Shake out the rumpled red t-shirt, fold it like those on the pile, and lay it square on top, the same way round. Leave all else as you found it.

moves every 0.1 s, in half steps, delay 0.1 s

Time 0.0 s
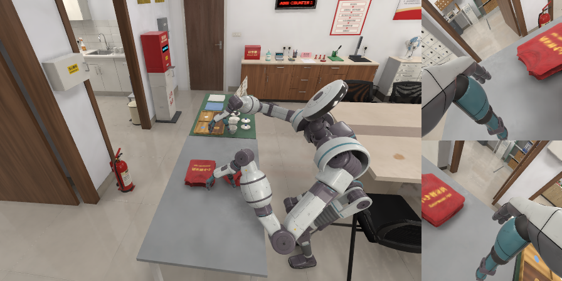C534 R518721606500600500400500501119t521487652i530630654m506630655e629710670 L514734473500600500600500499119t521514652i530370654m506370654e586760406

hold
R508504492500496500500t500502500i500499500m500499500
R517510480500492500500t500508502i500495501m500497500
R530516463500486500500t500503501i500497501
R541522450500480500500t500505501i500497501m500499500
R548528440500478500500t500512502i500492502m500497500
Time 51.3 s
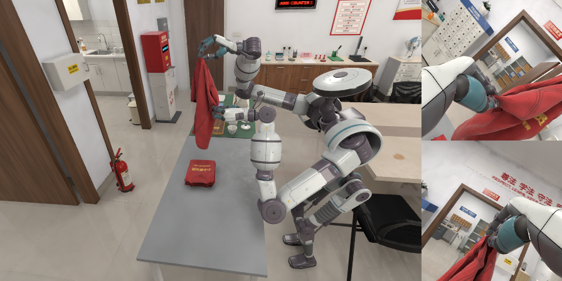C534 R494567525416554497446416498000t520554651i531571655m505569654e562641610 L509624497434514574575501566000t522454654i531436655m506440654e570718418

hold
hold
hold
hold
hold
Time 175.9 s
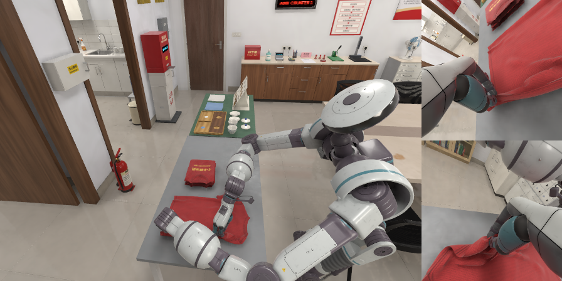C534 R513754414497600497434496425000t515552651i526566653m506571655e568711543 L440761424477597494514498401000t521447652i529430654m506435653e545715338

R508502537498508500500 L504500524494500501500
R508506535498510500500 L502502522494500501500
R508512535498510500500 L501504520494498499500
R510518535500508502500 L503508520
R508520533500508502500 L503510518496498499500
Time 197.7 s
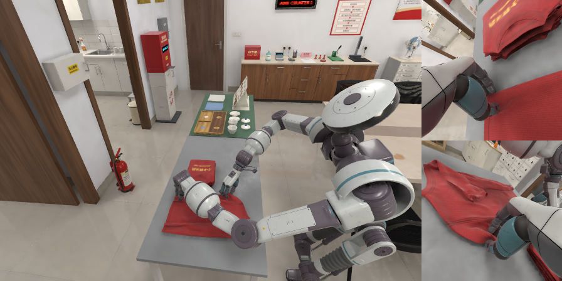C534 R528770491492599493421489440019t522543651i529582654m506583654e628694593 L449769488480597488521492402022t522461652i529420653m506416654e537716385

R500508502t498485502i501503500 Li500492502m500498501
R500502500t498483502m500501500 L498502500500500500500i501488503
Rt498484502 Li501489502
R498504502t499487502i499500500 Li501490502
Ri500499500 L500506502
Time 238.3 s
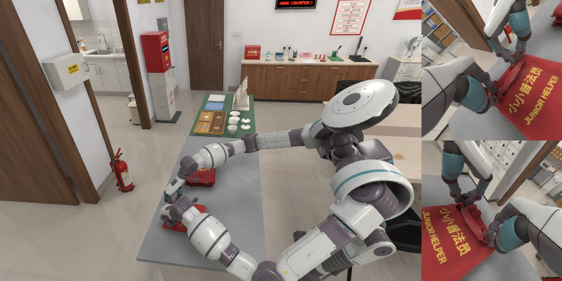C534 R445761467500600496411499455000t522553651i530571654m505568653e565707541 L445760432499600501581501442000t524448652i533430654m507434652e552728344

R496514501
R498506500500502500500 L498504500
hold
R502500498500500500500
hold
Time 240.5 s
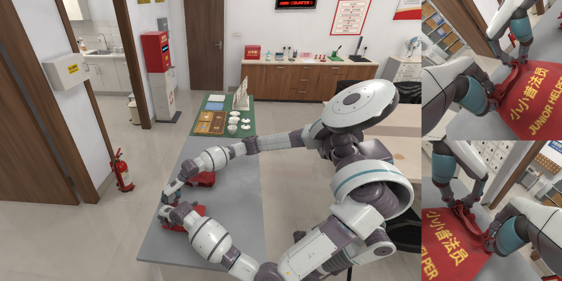C534 R440763467489599492408487462014t521541653i530574655m506575655e567711541 L440762434490599507581513443013t521459653i530426654m506424655e554731344

R500500498500500502500t500496500
Rt500503500
Rt500505500
Rt501506499i500497499m500499500
Rt501511497i500493498m500496499
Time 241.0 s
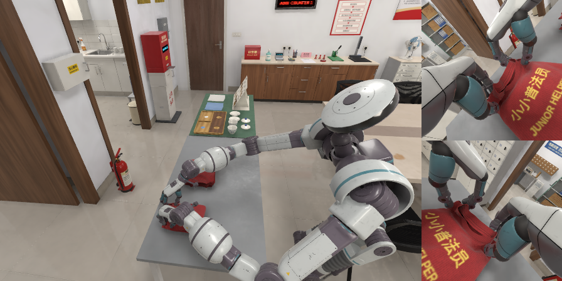C534 R440763467488599491408486463024t521534653i530579655m506579654e568712541 L440762434489599508581514443022t521463653i530421655m506421654e554731344

Rt501514496i500490497m500495498
Rt501509498i500494499
Rt500503500m500499500
Rt500498501i500501501
Rt500496502i500502501
Rt500496502
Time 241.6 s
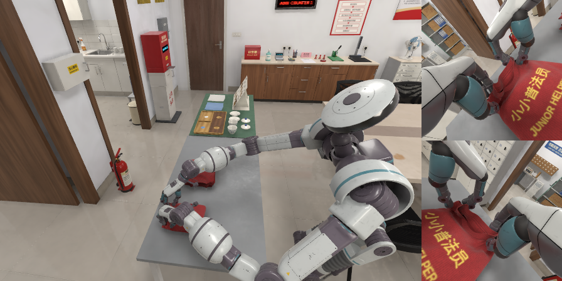C534 R440763467488599491408486463008t522545652i530571653m506575653e568712541 L440762434489599508581514443022t521463653i530421655m506421654e554731344

Rm500499501
Rt500498501
hold
Ri500500501m500499500
Rt500499500
R496498501i500501501 L498500500t500503500i500497500m500497500
R492492501t500497500i500503500m500503500 L494496501
R488482500502504500500i500504500 L490486502
R486470500502510498500t500494500i500507500m500507500 L486474500502504502500t501504500i500497500m500496500
R486464502502514498500t500498500i500503500m500503500 L488466498503508504500t501503500m500497500
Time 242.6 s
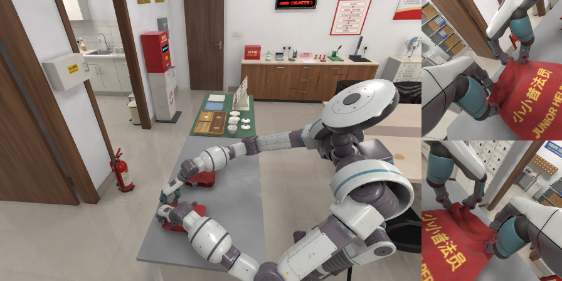C534 R438761467488599492408486464015t522540653i530575654m506576654e567711540 L439761434489599508581514443027t521466653i530418655m506418654e553731344

R491462506502518498500t500496500i500505500m500505500 L491466493503510504500t500504500i500496500m500496500
R495468507501524496500m500502500 L495468493500512502500t500502500i500498500m500498500
R499476508499530494500t500495500i500506500m500505500 L496474490500516502500t500502500i500498500m500498500
R504482510499534492500t500497500i500502500m500502500 L498480490501520504500t500502500i500498500m500498500
R506486511501536492500t500495500i500505500m500505500e494502487 L500486486501520504500
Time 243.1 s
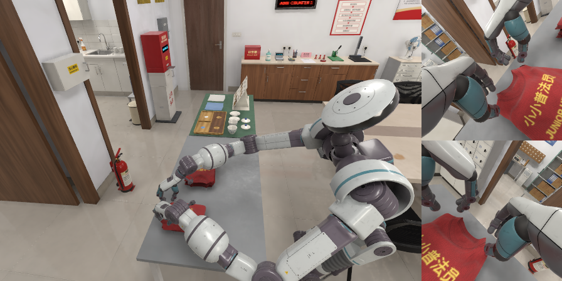C534 R436753468490599494402489482027t522535653i530582654m506582654e564708538 L437753433487599510574517435035t521470653i530414655m506414654e551726343

R506484511501536492500t500498500i500502500m500502500e491502483 L502486488500520502500t500502500
R508486511500536490500t500496500i500504500m500504500 L502486488502520502500i500499500
R510488512500536490500 L502488488502520502500i500499500m500499500
R510490512501538492500t500497500i500503500m500503500 L502490488501520504500
R510492511501538492500t500497500m500502500 L502492489501520504500t500501500i500499500m500499500
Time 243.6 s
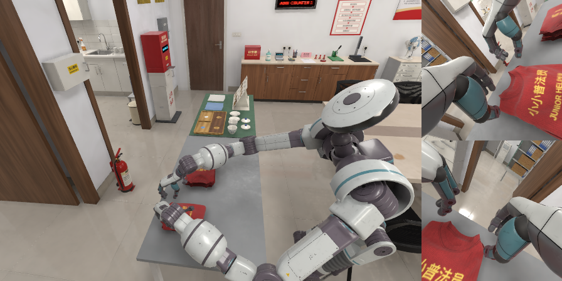C534 R439749471497600495401497514037t521529653i530587655m506587654e562707535 L437749430486598513561519423039t521472653i530412655m505412654e550723339

R510492509500536490500 L503494491500520502500m500499500
R509494505500536490500i500501500m500501500e481480483 L501496492500520502500t500502500i500499500m500499500
R509496503501536492500e478468489 L501498496500522502500
R511500502499536492500t500499500i500501500m500501500e478464491 L503500495502522502500i500499500m500499500
R510500500499536494500i500501500e478464489 L506500499502520502500
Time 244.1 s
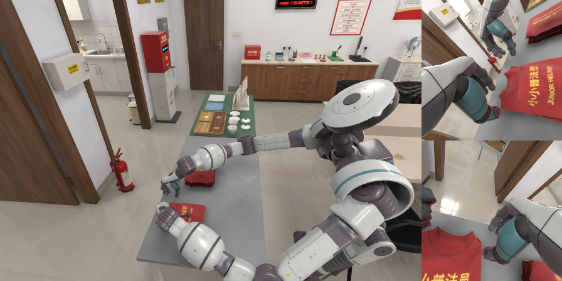C534 R441748473502600494411505546042t521527653i530589655m506589654e558704532 L438748428486598516544521413042t521473653i530411655m505411655e549721338

R510500500499536494500t500498500i500501500m500501500e479470485 L506500497502520500500t500501500i500499500m500499500
R510500498497536494500i500501500m500501500e480478479 L506500499500520500500
R508500501497538492500i500501500m500501500e485478480 L506498497500520500500t500502500i500498500m500499500
R510500500497536492500m500501500e481472481 L508500499502520500500i500499500
R511500502497536494500t500499501i500501500m500501500e481468485 L508502497502520500500i500499500m500498500
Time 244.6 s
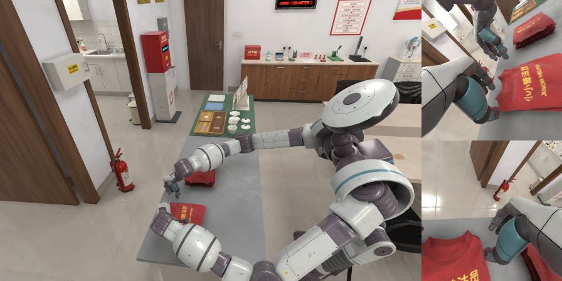C534 R444747473505599490432510572045t521525653i530590655m506591654e554697528 L440747428488597520527522406044t521474653i530410655m505410655e547720340

R510498500497536494500m500501500e481466485 L508500499502520502500
R510498500497538494500t500499500i500501500m500501500e481468481 L510498498500520502500t501501500i500499500
R510500500497536494500i500501500m500501500e483472481 L510502498500520500500
R510500500497536494500t501499500i500501500m500501500e485476480 L508500499500520500500t500501500i500499500m500499500
R510502498497536494500i500501500 L510504500500522500500
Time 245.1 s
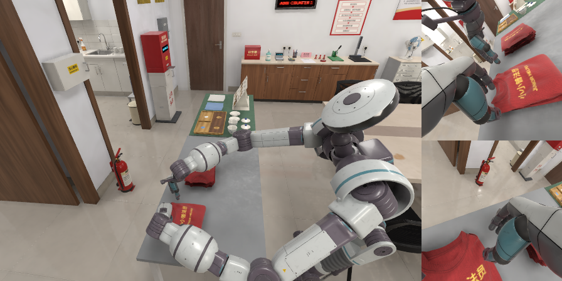C534 R447748474505599485460515590047t521524653i530592655m506592654e549689524 L442747428490597523510524403048t521476653i530408655m505408655e545718342

R512508496497536496500t500499500i500501500m500501500 L511508504500522500500t500502500i500499500
R511512494496536499500t500499500i500501500e491496481 L509512507500522500500
R511516492496534499500i500501500m500501500e491490483 L509516507500520498500i500499500m500499500
R507514495498528498500 L509516507500516498500
R505510495498518498500 L507512505500510500500
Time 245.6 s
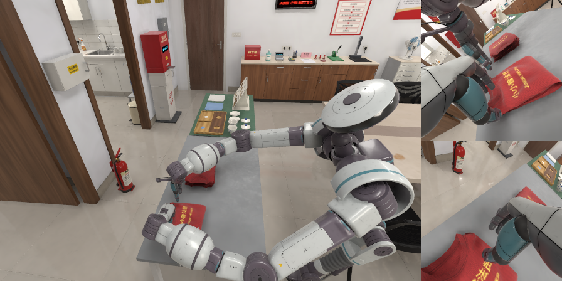C534 R450750472501598480491520598050t521523653i530593655m506593654e547687519 L445750429495597525491524403050t521478653i530407655m505407655e542716347

R502506498
R500502500500502500500
R500500500
hold
R500504498502500500500 L498504502498500498500
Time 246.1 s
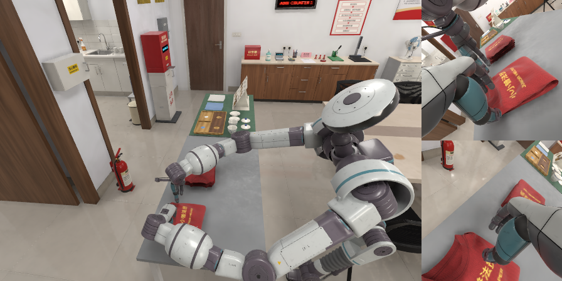C534 R450751472500598480500520598051t521523653i530593655m506594654e547688518 L446751429496597525486524404051t521478653i530407655m505406655e542716348

R495512497504502499500e494494489 L495512505496502499500
R493524493506504499500e490490479 L491522508493502497500
R490538491508504499500e491494469 L488536510491502495500
R492546491508504501500e490506463 L488542512489500496500
R495550493508504501500 L493548507489500498500
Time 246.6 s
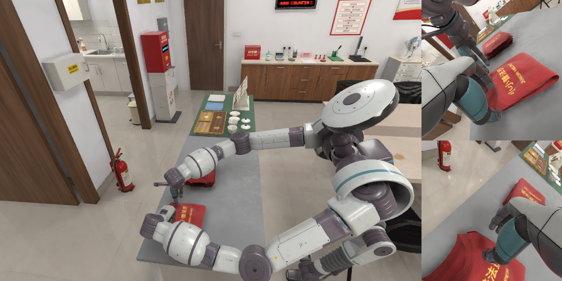C534 R449757471500599484502516599051t521523653i530593655m506594654e545687513 L444757431499598520486520403051t521478653i530407655m505406655e540714353

R497546496506502501500 L499546504
R500536498 L500536500496500501500
R502524498502500500500 L500524500
R500512500
R500504500
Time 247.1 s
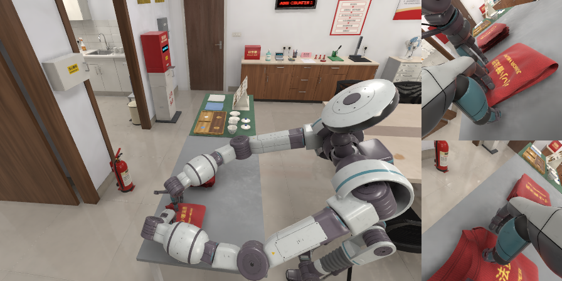C534 R448767470500599488504512599051t521523653i530593655m506594654e545691507 L444766431500599516486516402051t521478653i530407655m505406655e539715357

hold
hold
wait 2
L500502500
R500504500 L500504500
R500506500 L500506502
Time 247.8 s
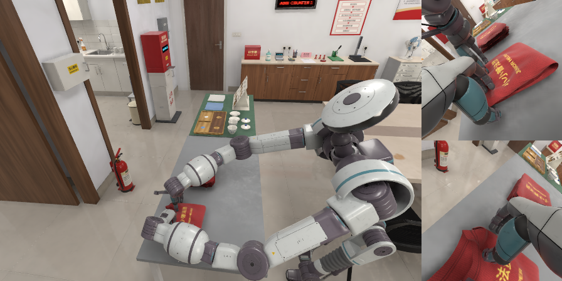C534 R448767470500599488504512599051t521522653i530593655m506594654e545691507 L444767431500599516486516402051t521478653i530407655m505406655e539715358

R500508498t500499500 L500508502
R500506498 L500508502
R500506498 L500508500
R500504500 L500506502
R500506500 L500508502m501500500
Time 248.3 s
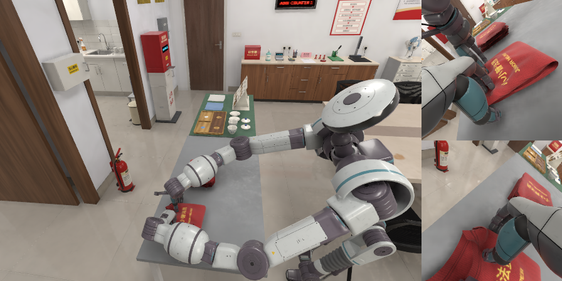C534 R448768469500599488504512599051t521522653i530593655m506594654e545691506 L444768432500599516486516402051t521478653i530407655m505406655e539715358

hold
L498508500500500500500t500500501i499499500
R498506498
hold
L500508500
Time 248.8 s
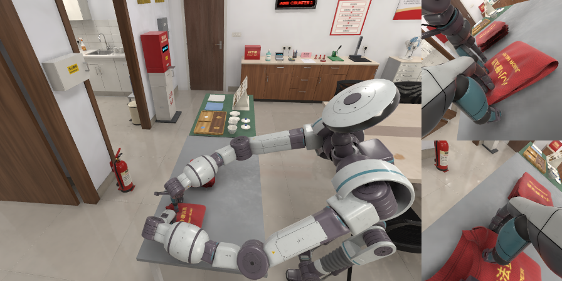C534 R448769469500599488504512599051t521522653i530594655m506594654e545692506 L444768432499599515486515402051t522478653i529406655m506406655e539715358

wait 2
Rt500501500i500499500m500499500 Lt500498500i500501500m500502500
Rt500502500i500498500 Lt500497500i500502500m500501500
R498506498t501509499i500494499m500497499 L498508502t501490498i500506499m500503499
R497506496t502519497i500488498m500494499 L499508504t501480496i500512498m500506498
R499506496t502525495i500485497m500492498 L501508506t502475494i500515497m500508498
Rt503528493i500484496m500490498 Lt502475493i500517496m500510498
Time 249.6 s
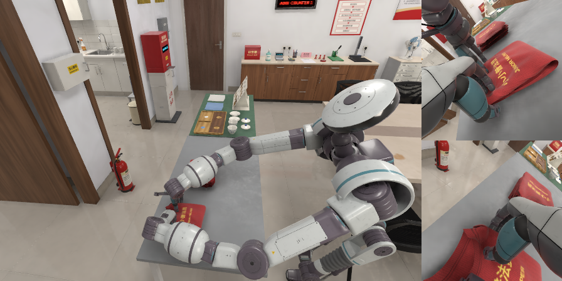C534 R448769468500599487503513599036t521530652i530585653m506589654e545692506 L444769432499599515486515402032t522464651i529414653m506411653e539715359

R500506502t503528492i500484496m501489498 L500502502t502479493i500517496m500511498
R498506502t502523492i500488497m501491498 L498504500i500515496m500510498
R498506502t501518494i500492498m500492499 L498506500502500500500t500492498i500514496m500508499
R499506504t501515495i500495499 L498508498504500499500t500496500i500512497
R499506504t501512497i500496500 L498508498504500499500t500498501i500511498m500504500
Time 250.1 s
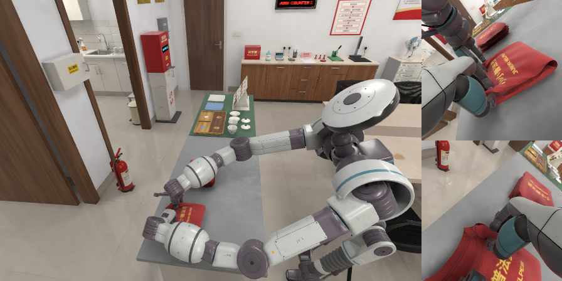C534 R448769467500599487503513599005t523547649i530570650m506576651e544692504 L444769434500599517486517403001t524444646i529423652m506422652e539716359

R499508504t501510498m500498501 L498508498504500499500t500499501i500510498m500504500
R498508502t500509498i499496500 L500510498506500499500i500511497m500505499
Rt500508498m500498501 L500510498506500499500t499498500i500510497m500505499
R500508500t500509498i500495499m500497500 L498510498504500499500t500496499i500510497
Rt501513496i500492498m500496499 L498508500504500499500t501489496i500515495m500506498
